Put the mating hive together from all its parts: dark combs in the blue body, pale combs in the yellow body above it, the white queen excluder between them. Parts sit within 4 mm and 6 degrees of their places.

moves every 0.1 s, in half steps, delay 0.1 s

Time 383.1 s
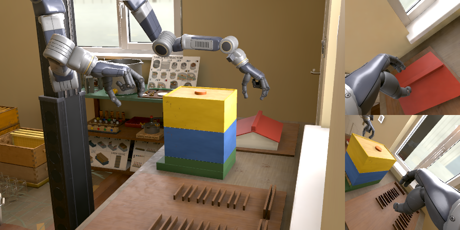C516 R468565541537593508591463518054t515512625i524581625m506581625r490541566l479539560e407560594 L586600660499600500405499532048t515485624i524422626m506421625r490460566l479461559e494546706

L513562495t500496500i500503500m500502500
L508560498t501500500i500500499m500501500
L500556500t500501500i500499500
L496546501t500502500m500499500
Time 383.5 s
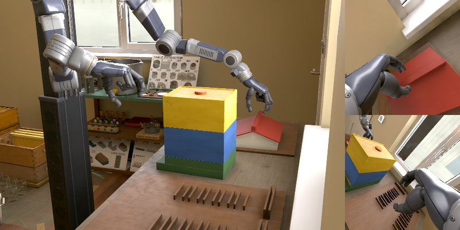C516 R468565541537593508591463518054t515512625i524581625m506581625r490541566l479539560e407560594 L589613659499600500405499532043t515482624i524424625m506423625r490460566l479461559e497544703

L496532501
L496518501
hold
hold
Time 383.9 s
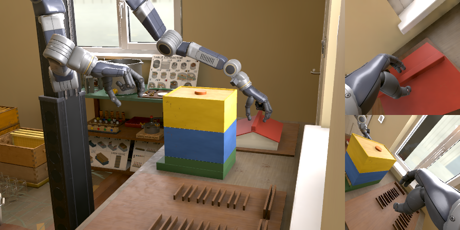C516 R468565541537593508591463518054t515512625i524581625m506581625r490541566l479539560e407560594 L589621659500600500405500532047t515484624i524422626m506423625r490460566l479461559e498544700

hold
L496500501t500495500i500505500m500505500
L494502501
Lt500495500i500505500m500505500
Lt500496500i500506500m500505500
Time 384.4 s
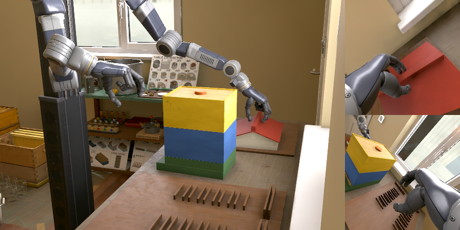C516 R468566541537593508591463518054t515512625i524581625m506581625r490541566l479539560e407560594 L589622659500600500405500532038t515480624i524427626m506427625r490460566l479461559e497545700

L498498500t500496500i500505500m500505500
Lt500496500i500506500m500505500
Lt500496500i500506500m500505500
Lt500495500i500506500m500505500
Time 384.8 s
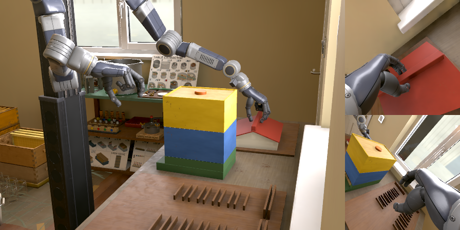C516 R468565541537593508591463518054t515512625i524581625m506581625r490541566l479539560e407560594 L589622659500600500405500532027t515475625i524434626m506433625r490460566l479461559e497545700

Lt500495500i500506500m500505500
Lt500495500i500501500m500505500
Lt500495500m500501500
Lt500495500
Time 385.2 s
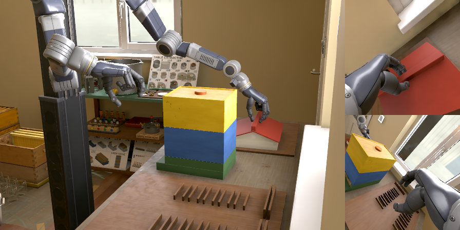C516 R468566541537593508591463518054t515512625i524581625m506581625r490541566l479539560e407560594 L589621659500600500405500532018t515470625i524437626m506437626r490460566l479461559e497545700

Lt500495500
Lt500497500
Lt501488496i499508498m500508497r500500499l500500499
L498492500t502476490i498515495m499514494r500500497l500500497
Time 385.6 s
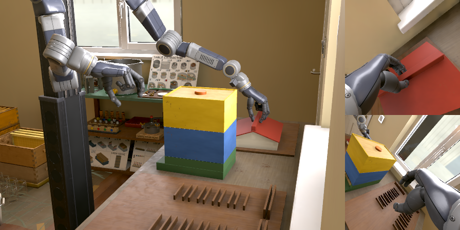C516 R468565541537593508591463518054t515512625i524581625m506581625r490541566l479539560e407560594 L589621659500600500405500532016t515467625i524436626m506436626r490460566l479461559e497545700

L498486502t504467484i497520493m499519491
L498474500i497518493r500500497l501500497
L498464500i497519493r500500497l501499497
L498464498500500498500
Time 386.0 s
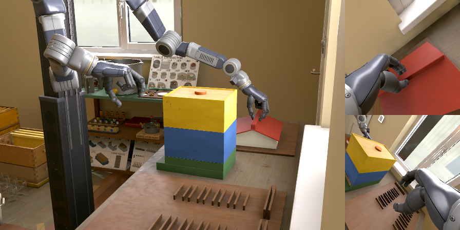C516 R468565541537593508591463518054t515512625i524581625m506581625r490541566l479539560e407560594 L589618659500600500405500532012t516465624i524438626m507438625r490460562l479461556e496545702

L498466498r500500497l500499498
L498474498
L498482500t504467484i496518493r500499497l500500498
hold
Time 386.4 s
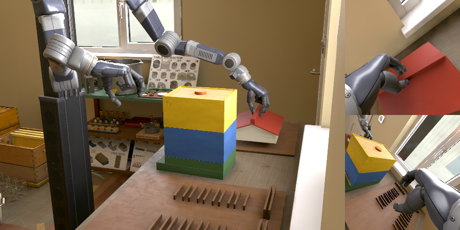C516 R468565541537593508591463518054t515512625i524581625m506581625r490541566l479539560e407560594 L589613659500600500405500532012t516465624i524439626m507438625r491460559l479460553e495546703

L498492500
Lr499499499l500499499
hold
hold
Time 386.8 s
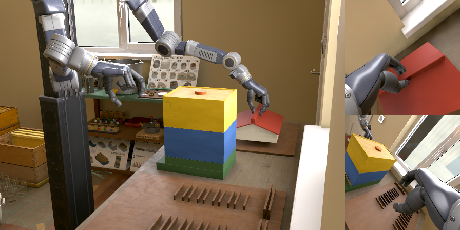C516 R468565541537593508591463518054t515512625i524581625m506581625r490541566l479539560e407560594 L589613659500600500405500532012t516465624i524438626m507438625r490459557l479459552e495546703

Lr500499499l500499499
hold
L496494499
hold
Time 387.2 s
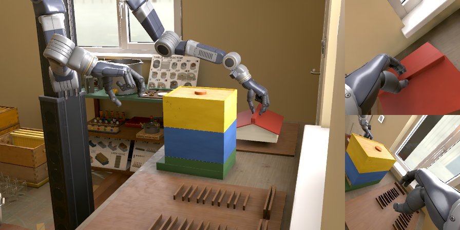C516 R468565541537593508591463518054t515512625i524581625m506581625r490541566l479539560e407560594 L589613659500600500405500532012t516465624i524438626m507438625r490458556l478458551e495546703

hold
hold
L498480500500504500500
L498464500500508500500e509490515
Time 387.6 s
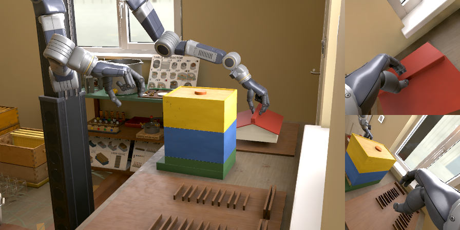C516 R468566541537593508591463518054t515512625i524581625m506581625r490541566l479539560e407560594 L588612659500600500406500533012t516465624i524438626m507438625r490458556l478458551e495546703

L498446500500512500500
L493436497500516500500
L489430498500518500500
L488428500500518500500
